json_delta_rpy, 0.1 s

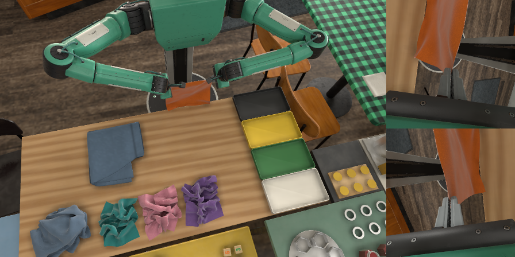R 323 -144 193, -44 26 -86, 89 0 -46, 3. L 325 75 193, -45 -25 -86, -89 0 46, 3. Base. Camera 1034 -239 1293, -39 13 -91, 25 97 3

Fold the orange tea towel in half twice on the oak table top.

{"right": {"position": {"x": -9.5, "y": -0.4, "z": -10.5}, "rotation": {"roll": 0.1, "pitch": 1.6, "yaw": 0.0}, "grip": 0.03}, "left": {"position": {"x": -8.9, "y": 0.4, "z": -8.9}, "rotation": {"roll": 0.4, "pitch": 1.4, "yaw": 0.0}, "grip": 0.03}}
